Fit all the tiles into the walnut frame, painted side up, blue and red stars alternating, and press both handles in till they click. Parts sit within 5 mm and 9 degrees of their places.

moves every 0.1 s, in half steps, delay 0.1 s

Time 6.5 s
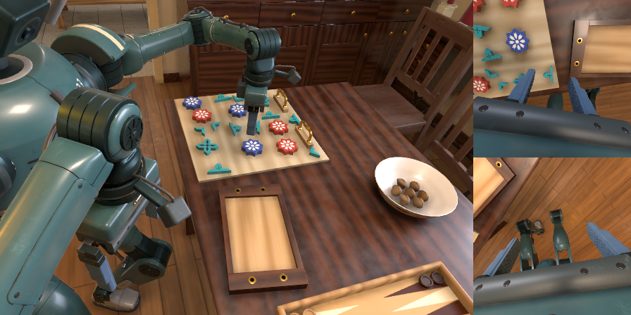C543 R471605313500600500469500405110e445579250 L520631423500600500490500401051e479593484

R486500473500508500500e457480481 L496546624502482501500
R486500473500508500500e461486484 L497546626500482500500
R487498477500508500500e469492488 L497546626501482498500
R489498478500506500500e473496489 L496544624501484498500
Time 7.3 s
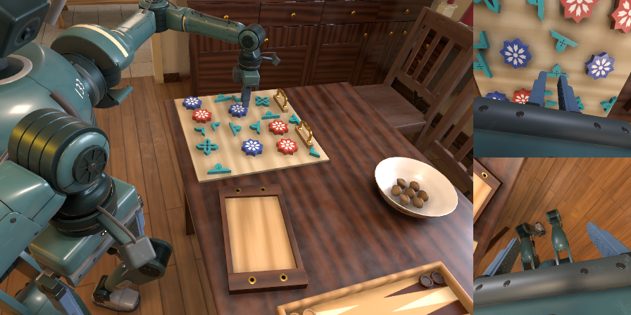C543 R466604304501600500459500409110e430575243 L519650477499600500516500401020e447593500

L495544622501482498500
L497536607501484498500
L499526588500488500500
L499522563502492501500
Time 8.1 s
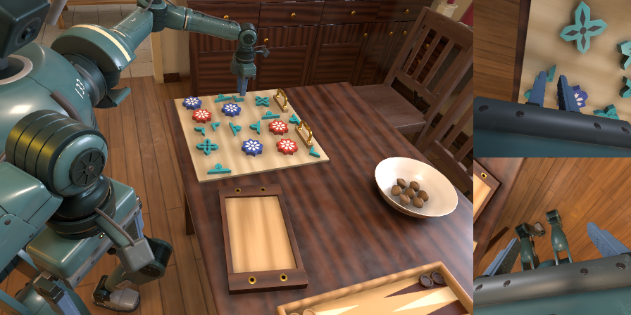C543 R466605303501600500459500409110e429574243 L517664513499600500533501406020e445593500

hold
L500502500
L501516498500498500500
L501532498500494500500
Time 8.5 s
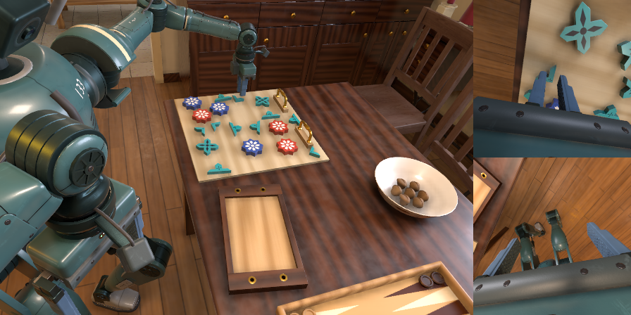C543 R466605303500600500459500409110e429574243 L517664513499600500533501406020e445593500

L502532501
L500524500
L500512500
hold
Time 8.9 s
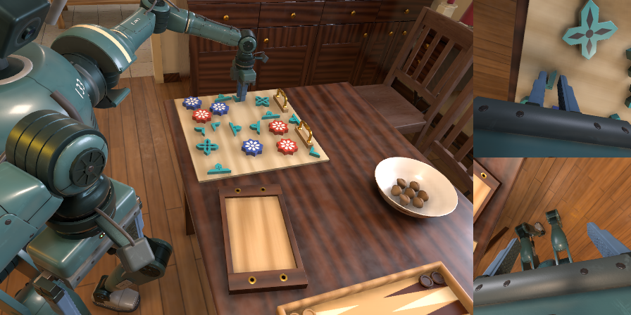C543 R466605303500600500459500409110e429574243 L518670513499600500536501407020e447593500

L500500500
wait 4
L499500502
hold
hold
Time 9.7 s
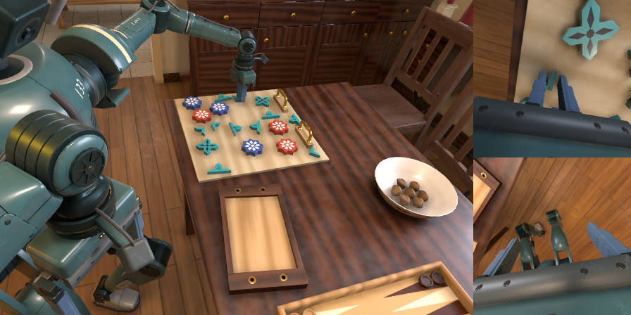C543 R466605303500600500459500409110e429574243 L518670513499600500536501407020e447593500

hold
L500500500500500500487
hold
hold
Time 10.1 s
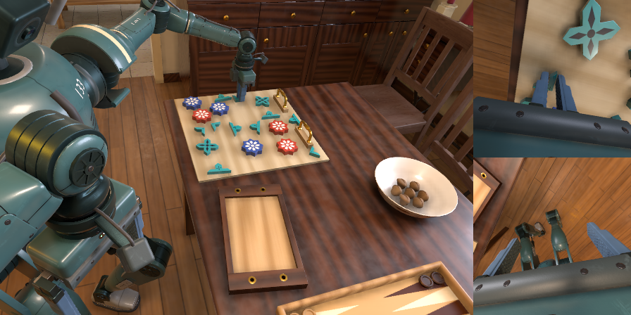C543 R466605303500600500459500409110e429574243 L517670513499600500536501407010e447593500

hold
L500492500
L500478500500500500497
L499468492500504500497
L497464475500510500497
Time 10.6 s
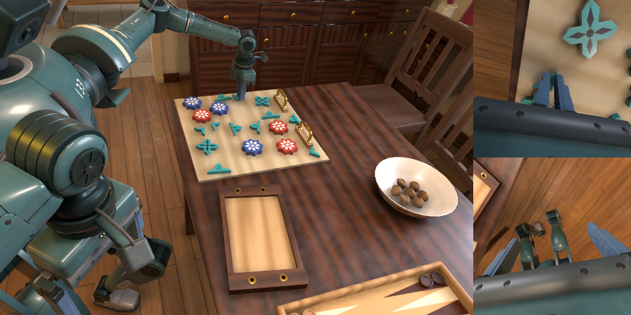C543 R466605303500600500459500409110e429574243 L517668513499600500536501407009e446593500

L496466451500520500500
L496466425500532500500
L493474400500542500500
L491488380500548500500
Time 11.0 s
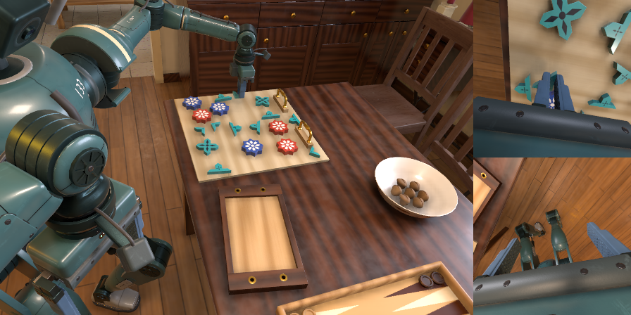C543 R466605303500600500459500409110e429574243 L517661503500600501521501402009e443592500

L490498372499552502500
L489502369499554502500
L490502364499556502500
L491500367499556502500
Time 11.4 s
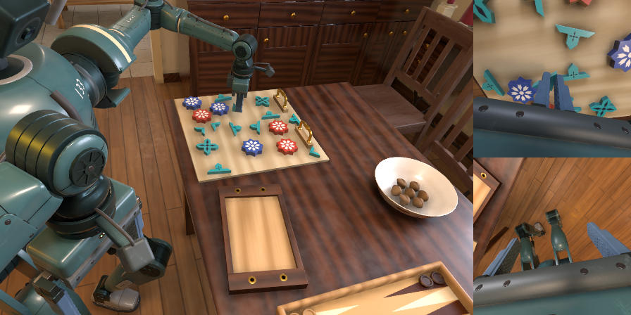C543 R466605303500600500459500409110e429574243 L514659476500600501483501401009e444592500

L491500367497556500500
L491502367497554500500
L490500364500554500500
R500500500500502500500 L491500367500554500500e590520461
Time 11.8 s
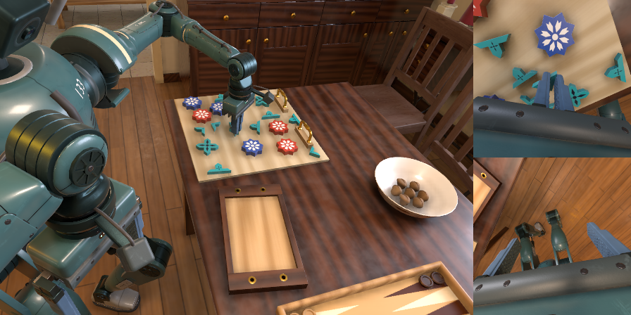C543 R466605303500600500459500409110e429574243 L512659447500600500445500417009e456596497

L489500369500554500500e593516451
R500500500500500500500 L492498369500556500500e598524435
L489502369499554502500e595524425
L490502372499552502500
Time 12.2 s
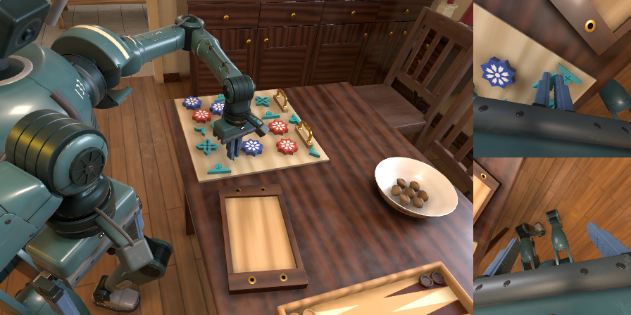C543 R466604303501600500458500409110e429574243 L510659419500600501416501446009e477601486

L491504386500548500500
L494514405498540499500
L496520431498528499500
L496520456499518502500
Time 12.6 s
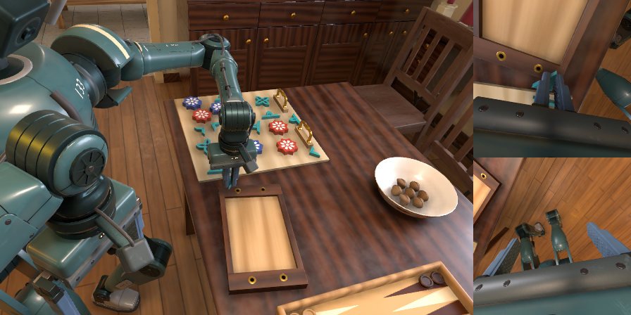C543 R466605303500600500459500409110e429574243 L508660394500600501402500479009e493605468

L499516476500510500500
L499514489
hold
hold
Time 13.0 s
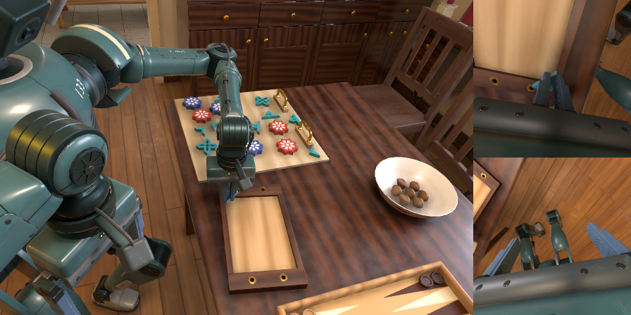C543 R466605303501600500459500409110e429574243 L507664387500600501401500488009e497608462

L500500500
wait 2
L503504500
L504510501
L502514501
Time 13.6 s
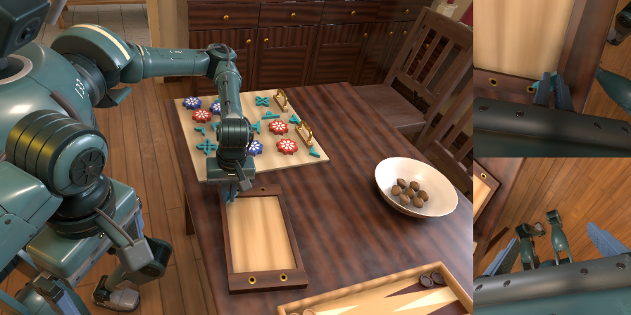C543 R466605303501600500459500409110e429574243 L508665387500600501401500488009e497608462

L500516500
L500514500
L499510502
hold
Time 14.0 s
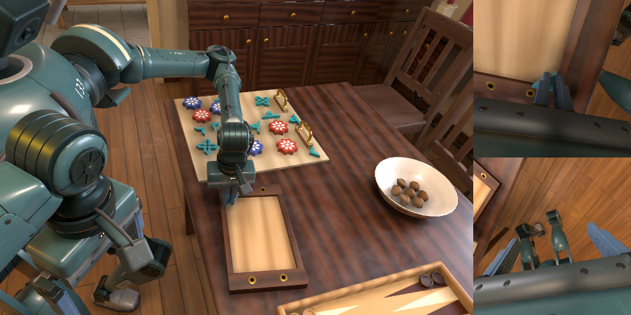C543 R466605303501600500459500409110e429574243 L508668387500600501401500488009e496609461

hold
hold
L500500500500502500511
hold
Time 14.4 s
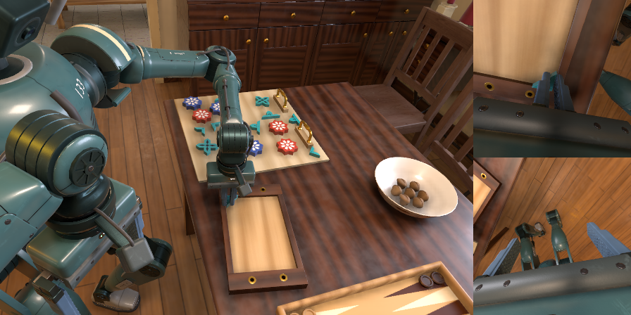C543 R466605303500600500459500409110e429574243 L508668388500600501401500488010e496609462

hold
hold
L500494500
L500482500
L498470506
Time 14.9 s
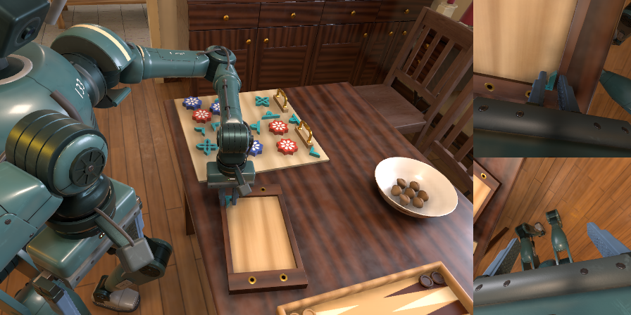C543 R466605303500600500459500409110e429574243 L508668388500600501401500489020e496609462

L494464521
L488466541
L480474563
L476484585499502502500
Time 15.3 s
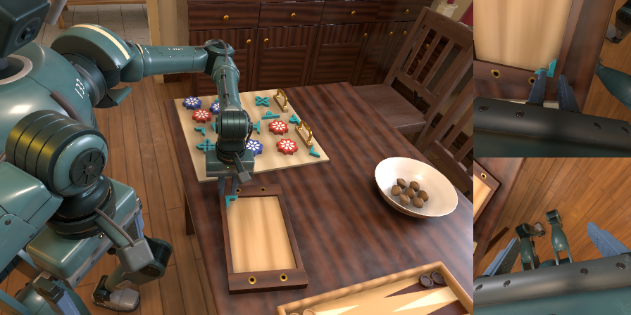C543 R466605303500600500459500409110e429574243 L506661392500600501401500489020e494606466

L470494602
L466500611500502500500
L466500613500502500500
L467500612502502501500
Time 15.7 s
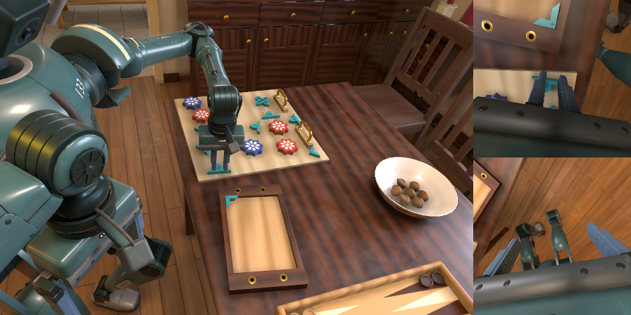C543 R466605303500600500459500409110e429574243 L500659413500600500401500490020e477602485

L467502612502502501500
L467500612500504500500
L466500613
L468504605e380468519
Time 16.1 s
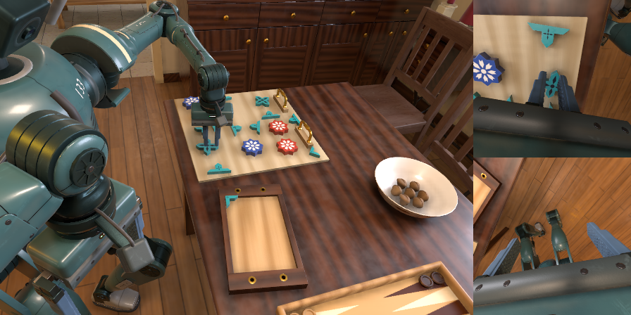C543 R466605303500600500459500409110e429574243 L493659437500600499400500492020e450594499

L472512593502502501500e401476508
L480518571e433484500
L485522547
L493516525
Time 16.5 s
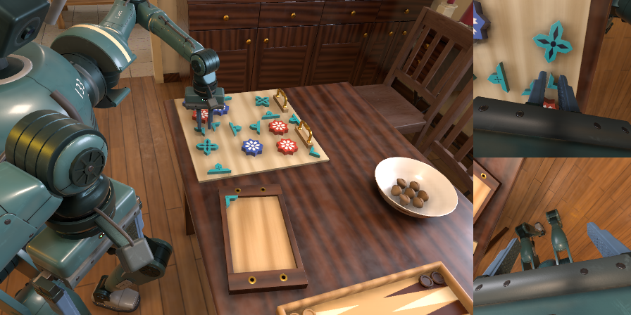C543 R466605303500600500459500409110e429574243 L487661457500600499400500493020e429588501

L498508512
L500502503
hold
hold
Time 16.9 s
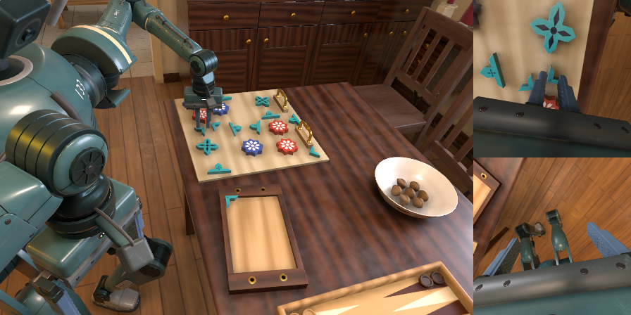C543 R466605303501600500459500409110e429574243 L486664460500600500400500493020e427587501

hold
L500516500
L500532500
L500532500
L500522500
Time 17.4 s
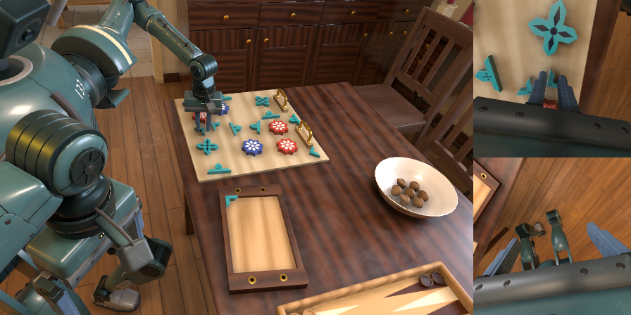C543 R466605303501600500459500409110e429574243 L486668460499600500400499493020e428587501

L500512500
hold
hold
hold
L500500500500500500487
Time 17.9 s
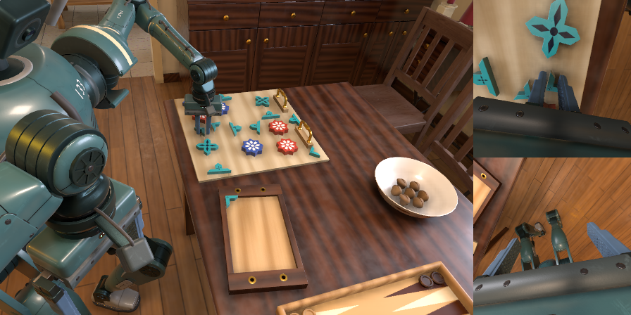C543 R466605303501600500459500409110e429574243 L486670460500600500400500493020e429587501

hold
hold
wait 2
L500500500500500500497
L500492500500500500497
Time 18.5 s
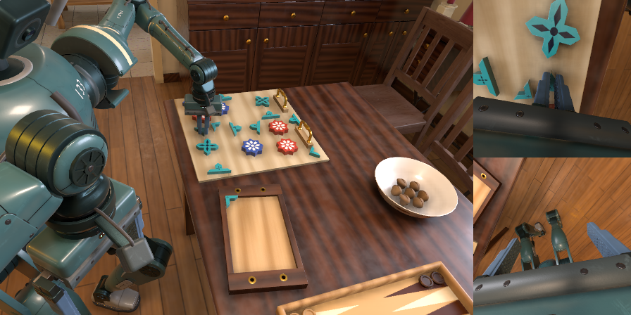C543 R466605303501600500459500409110e429574243 L486670460500600500400500493009e429587501

L500480500500500500497
L505470494500500500497
L514464483
L527464466
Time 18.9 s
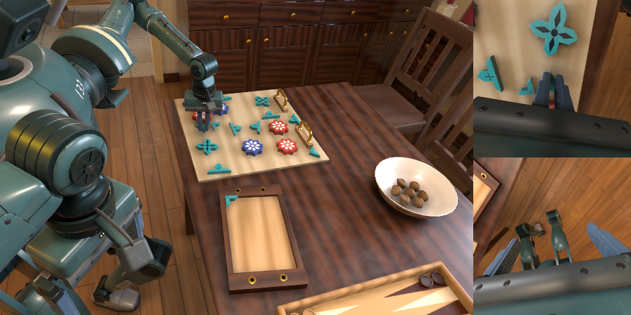C543 R466605303501600500459500409110e429574243 L487665459500600500400500493009e428587501

L542466447500498500500
L556476430
L567488415500498500500
L573498408500498500500
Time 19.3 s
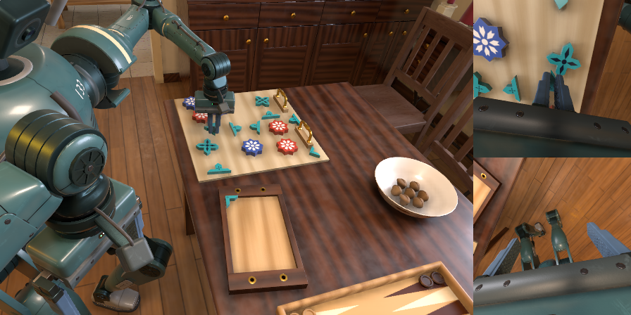C543 R466605303501600500459500409110e429574243 L497659447500600500400500492009e442591501

L576500405500498500500e630530455
L576500405500498500500e619528444
L575498406500498500500e609526434
L573502405e600524426
